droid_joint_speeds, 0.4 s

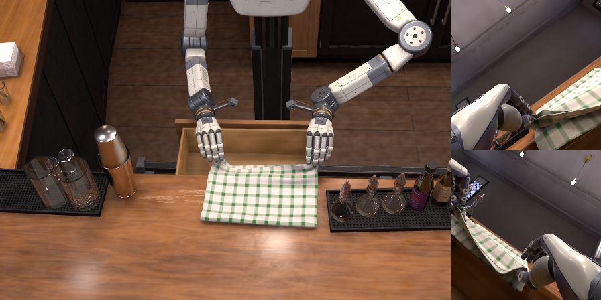R joints -1 10 -10 102 43 -7 -33, 605 -147 1070, 80 22 -56, 54 15 83, 21, tips 15 29 124, 21 65 125, 4 65 125, -13 65 121, -27 67 109. L joints 63 41 -104 101 -45 -65 120, 639 127 1105, 82 -12 -56, -56 9 -83, 0, tips 14 -38 126, 20 -52 126, 2 -51 127, -13 -47 122, -27 -49 109. Torso joints 900. Base. Camera 1639 40 2453, -61 -10 -79, -7 100 -7

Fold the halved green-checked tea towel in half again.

[0.00, 0.00, -0.01, -0.01, 0.00, 0.02, 0.00, 0.87, 0.000, 0.013, 0.001, 0.000, -0.014, 0.001, 0.000, -0.012, 0.000, 0.000, -0.010, 0.000, 0.000, -0.013, 0.000, 0.00, 0.00, 0.00, 0.00, 0.00, 0.00, 0.00, 1.00, 0.000, 0.000, 0.000, 0.000, 0.000, 0.000, 0.000, 0.000, 0.000, 0.000, 0.000, 0.000, 0.000, 0.000, 0.000, 0.000, 0.000, 0.000, 0.000]
